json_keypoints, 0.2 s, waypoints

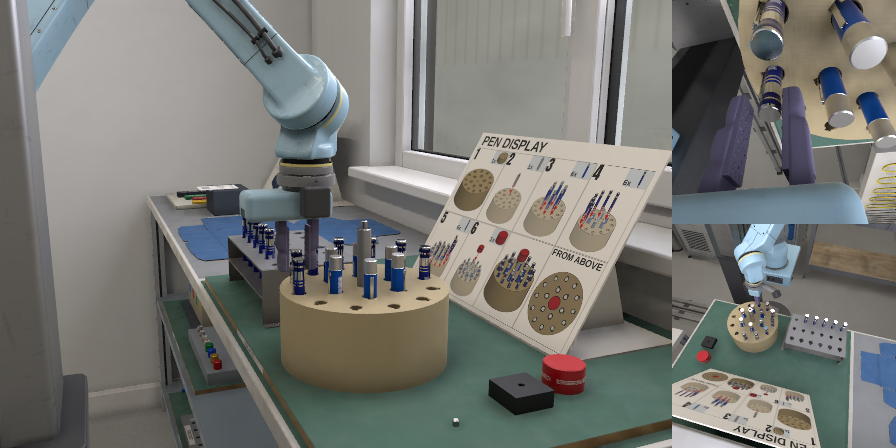R 96 -400 150, 0 2 -100, 1 -100 -2, 23. Camera -627 -163 350, 92 -35 -20, -36 -93 0
{"arm": {"points": [96.3, -401.6, 270.5, 96.1, -378.3, 150.8, 96.6, -421.2, 150.1]}}

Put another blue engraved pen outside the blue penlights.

{"arm": {"points": [96.5, -403.8, 271.4, 96.4, -380.4, 151.8, 96.8, -423.4, 151.1]}}
